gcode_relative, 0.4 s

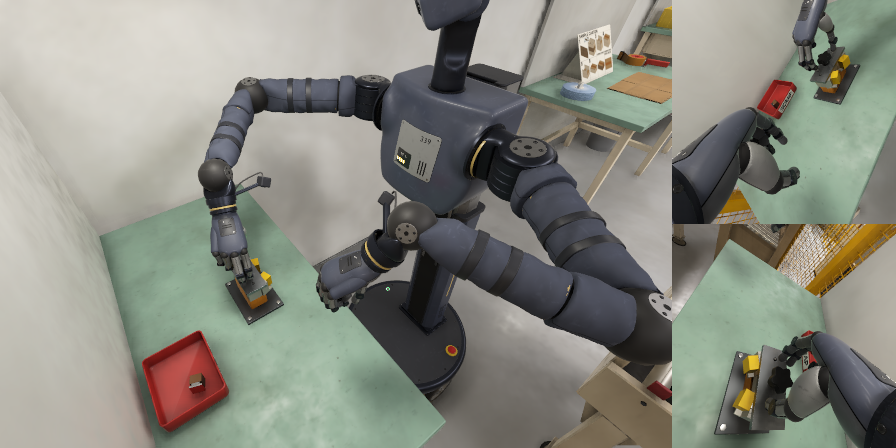R 563 -94 122, 0 0 -100, 33 95 0, 55, tips 15 11 124, 24 81 125, 7 82 125, -10 41 66, -22 39 59. L 466 166 202, 0 1 -100, -84 54 0, 22, tips 15 -21 124, 16 -73 125, 7 -43 74, -10 -40 66, -22 -39 59. Base. Camera 688 466 737, -43 -60 -68, -81 59 -1

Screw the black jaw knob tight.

T1 G91 G1 X0.2 Y-1.2 Z-0.3 A0.0 B0.1 C40.3 S55.9
T2 G91 G1 X0.0 Y0.0 Z0.0 A0.0 B0.0 C0.0 S22.2
